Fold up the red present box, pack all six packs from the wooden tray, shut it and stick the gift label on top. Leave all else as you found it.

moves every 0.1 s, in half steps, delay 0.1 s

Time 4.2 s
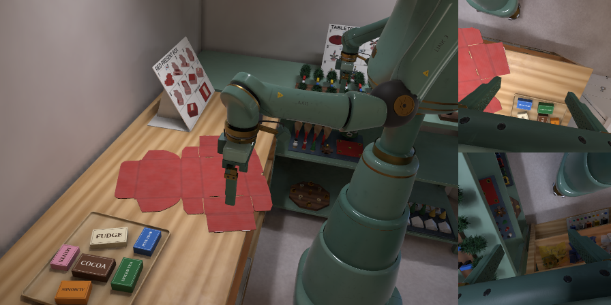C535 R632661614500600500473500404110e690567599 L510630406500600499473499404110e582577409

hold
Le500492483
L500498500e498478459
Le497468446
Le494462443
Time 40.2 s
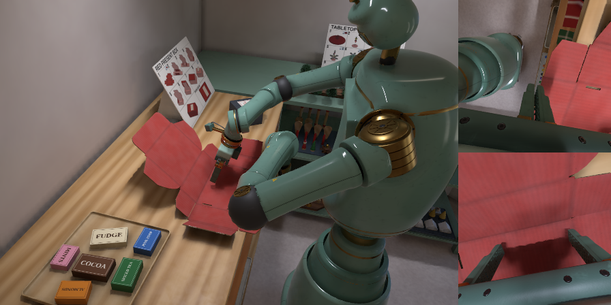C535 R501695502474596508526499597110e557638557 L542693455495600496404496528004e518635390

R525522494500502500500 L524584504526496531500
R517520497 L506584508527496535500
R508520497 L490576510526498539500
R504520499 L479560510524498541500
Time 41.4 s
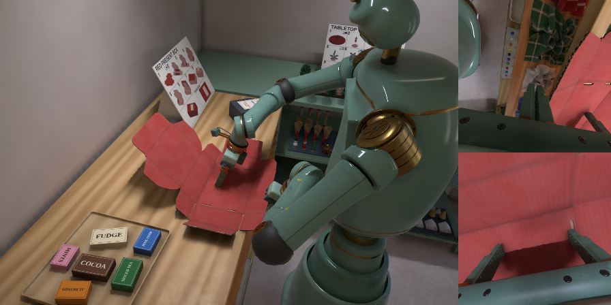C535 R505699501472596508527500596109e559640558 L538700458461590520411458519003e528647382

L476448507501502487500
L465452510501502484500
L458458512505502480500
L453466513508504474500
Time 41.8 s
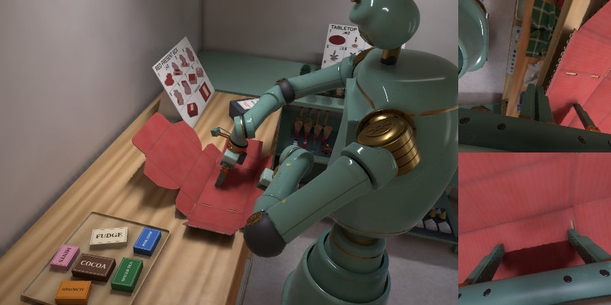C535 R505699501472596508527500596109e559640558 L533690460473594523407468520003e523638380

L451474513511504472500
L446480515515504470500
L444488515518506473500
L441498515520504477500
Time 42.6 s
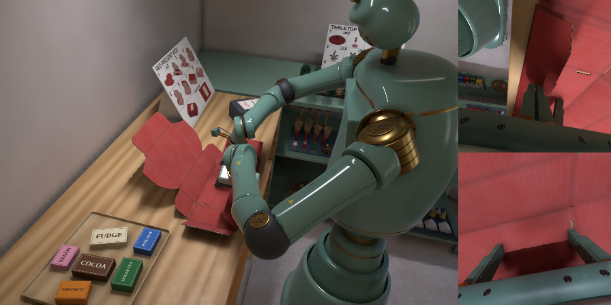C535 R504699501472596508528500596109e559640558 L514689465502592539403493523002e524632373

L514488494497498506500
L541478487492498509500
L559488482485496519500
L565504482481492531500
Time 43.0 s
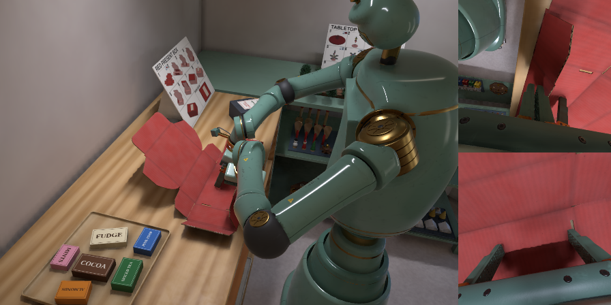C535 R504699501472596508528500596109e559640558 L522686463495594533403487522004e523631373

L561520484481492537500
L552528481483492537500
L531524466489494526500
L505512449493496513500
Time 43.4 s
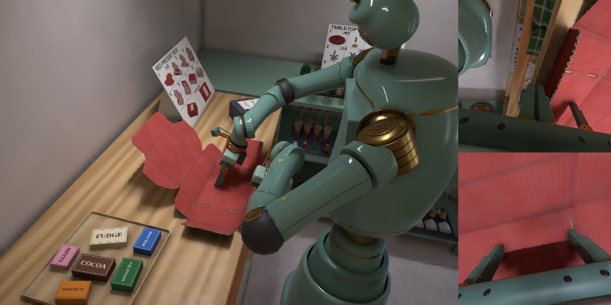C535 R504699501472596508528500596109e559640558 L532690458470593521408466519004e523637378

L494510438487498499500
L492508439484498490500
L492508439487498485500
L492508442493500485500
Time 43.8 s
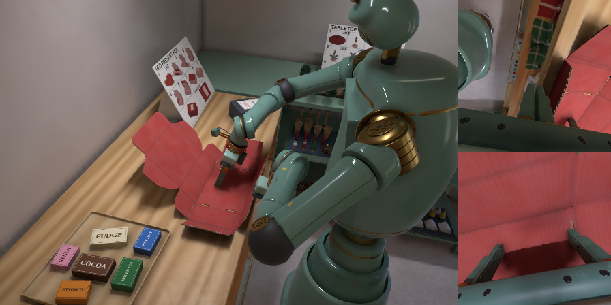C535 R504699501472596508528500596109e559640558 L531692445475596513406472520004e527633368

L494504463497500489500
hold
L500500500
hold
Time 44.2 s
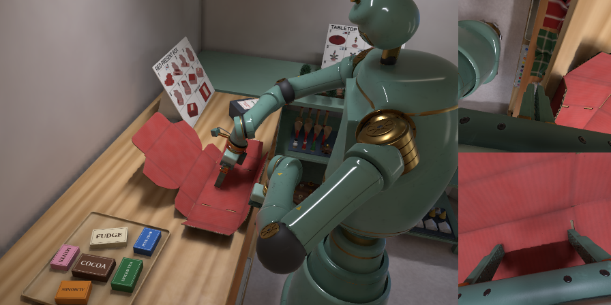C535 R504699501472596508528500596109e559640558 L530693440479597512405477521004e529630363

L494500500501500504500
L469502503513502521500
L443502506523502537500
L432496509520502534500
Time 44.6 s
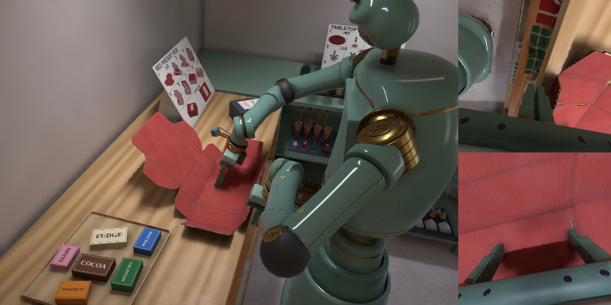C535 R504699501472596508528500596109e559640558 L524693441466592520409463519004e532631359

L432488515513502521500
L439484528
L451484542
L465484556
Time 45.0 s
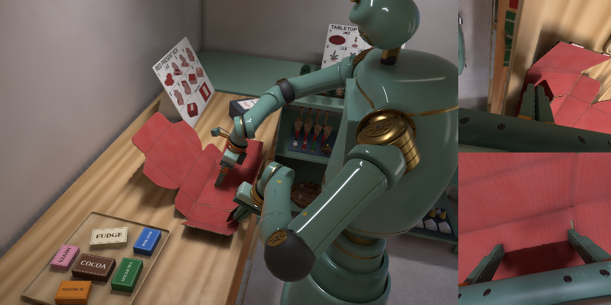C535 R504699501472596508528500596109e559640558 L512690446458587525413454517004e530630361

L479486561
L496490564e465512564
L511494564e471516567
L527502558e479522564
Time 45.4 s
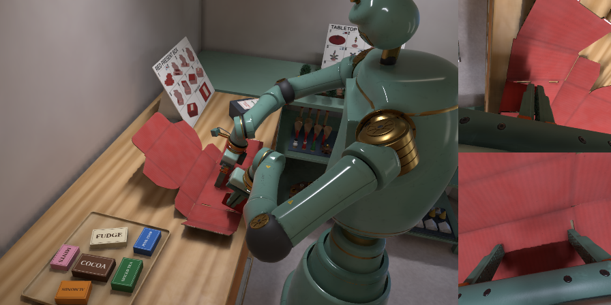C535 R504699501472596508528500596109e559640558 L510688459458587525413454517004e523633375

L542510549
L551520536
L550522526
L533516515
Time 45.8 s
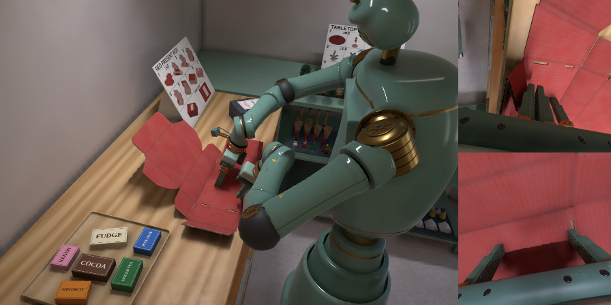C535 R504699501472596508528500596109e559640558 L520691468458587525413453517004e522640385

L509504503
L479488487500500500500
L456474474
L449476458
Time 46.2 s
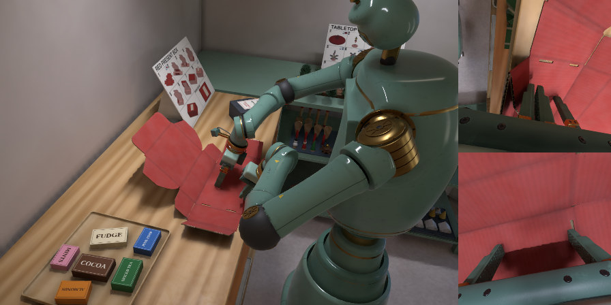C535 R504699501472596508528500596109e559641558 L516689464458587525413453517004e522638382

L454486447
L467496437
L475502434503500497500
L463500444514504480500
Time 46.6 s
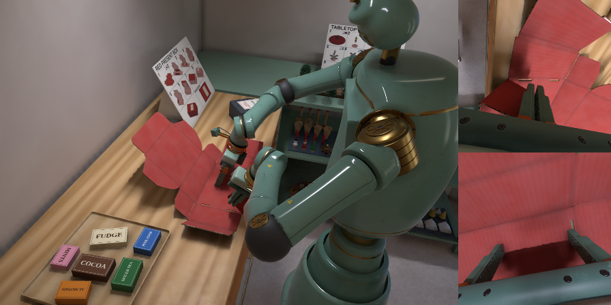C535 R504699501472596508528500596109e559641558 L510688453459587526413454517004e526631367

L440494458526510462500
L419488468532512456500
L405488474532510459500
L392496484526510462500
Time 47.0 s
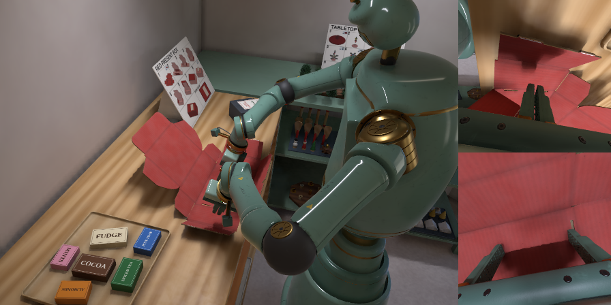C535 R504699501472596508528500596109e559641558 L494687445488588545404478517004e531621356

L390504495519512469500
L398510507515510479500
L407516515511508486500
L415522524
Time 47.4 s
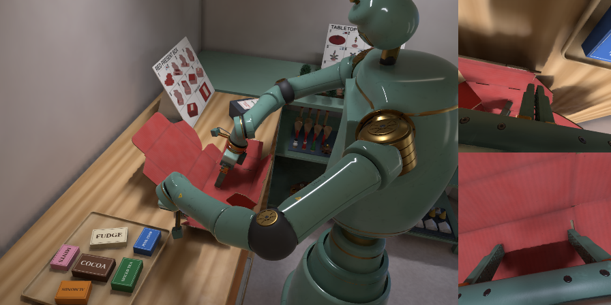C535 R504699501472596508528500596109e559640558 L472689445507583556403493523004e522625370

L428524528
L458516520
hold
hold
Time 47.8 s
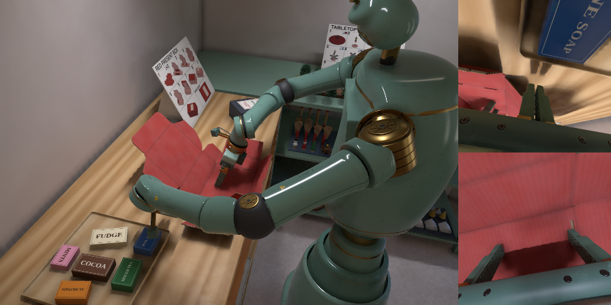C535 R504699501472596508528500596109e559640558 L462692448508582556403494523004e518628381

hold
hold
hold
L503514520
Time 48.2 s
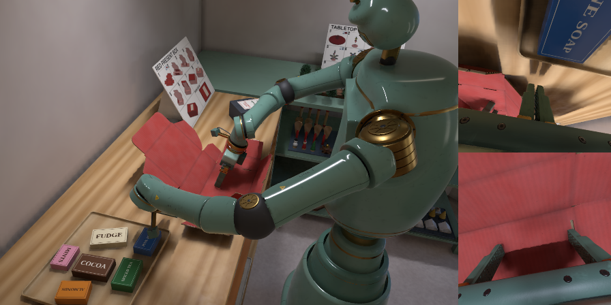C535 R504699501472596508528500596109e559640558 L463692448508582556403493523004e518628381

L509522537
L524506527e501496496
L538482504499498501500
L548470491
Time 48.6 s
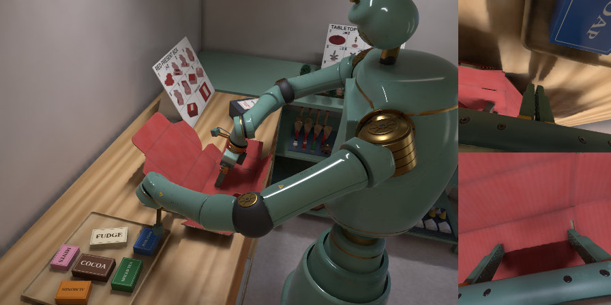C535 R504699501472596508528500596109e559640558 L467692453507583556403493522003e518627380

L555472495499500501500
L557478505496500504500
L557484514492498506500
L554490522485498507500
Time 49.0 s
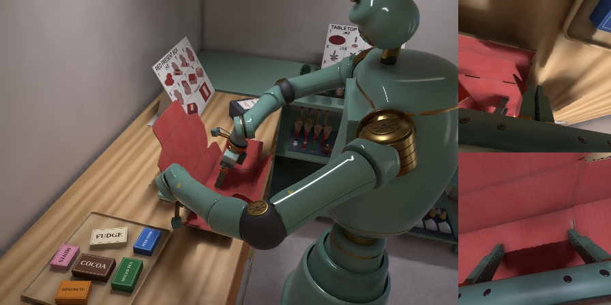C535 R504699501472596508528500596109e559640558 L479687453503585553403490521004e521623370

L548490531480500509500
L537492539479500507500
L527492546476500504500
L516496552480502500500
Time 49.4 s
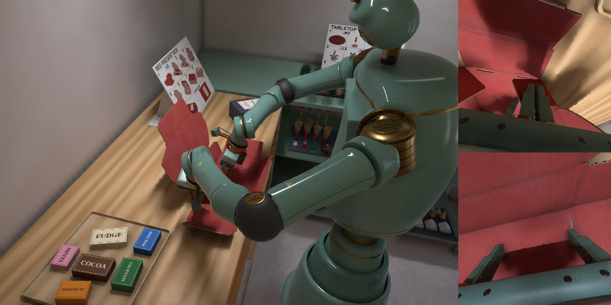C535 R504699501472596508528500596109e559640558 L487686461498592539403488522004e517619376

L506500557484504496500
L496510558491504492500
L489520557496504490500
L484532548497504489500
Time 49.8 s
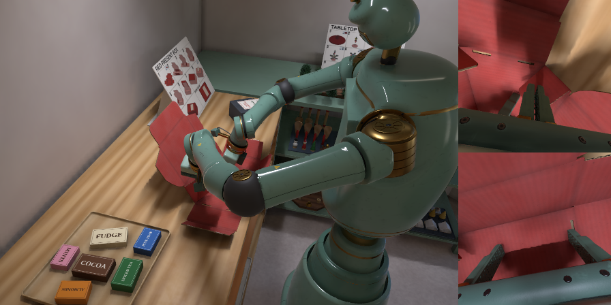C535 R504699501472596508528500596109e559640558 L487688473503595531404495526004e512620391

L483536540497502492500
L488526524499502496500
L496506504
L505478477503498506500e498480462
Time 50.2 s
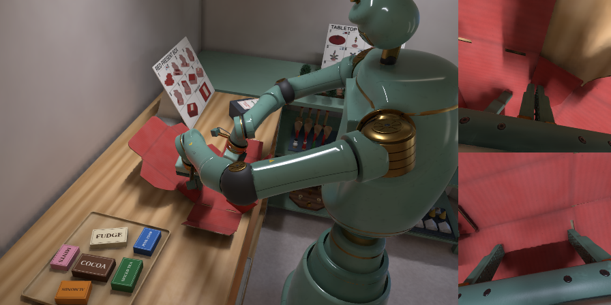C535 R504699501472596508528500596109e559640558 L485692478508595530404500528004e512623400

L512458453504494513500
R506518500504496501500 L506460433509494514500
R506518500507498507500 L495472425511494511500
R506518500507498510500 L479492427520496503500
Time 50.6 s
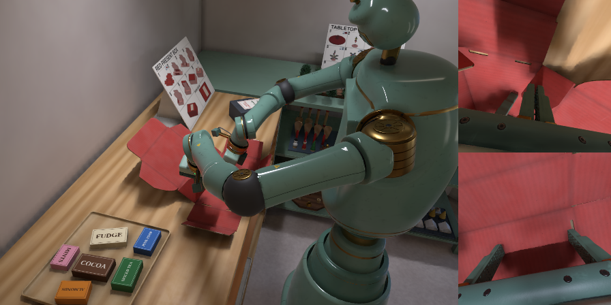C535 R505699501469595509528500596109e559641558 L486685466498594535403489523004e514618382

R504518501507498510500 L472504437523500494540
R504518501507498510500 L480494463497504486540
R504518501507498510500 L491476489469506481540
R506518503507498507500 L500464506453508479540
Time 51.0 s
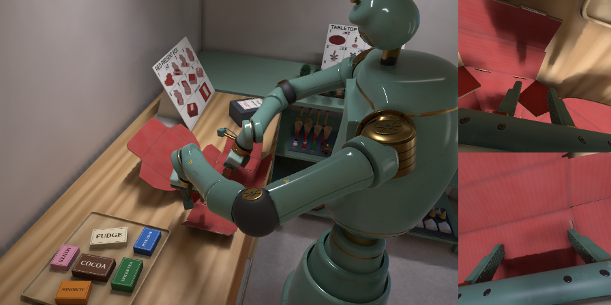C535 R505698501458590512528500596109e561643559 L482683457507594534403498525054e515617379

R504518501507498507500 L501462504450508479540
R504518501506498503500 L500460503449508481527
L500460503452508481500
L499474504467506488500
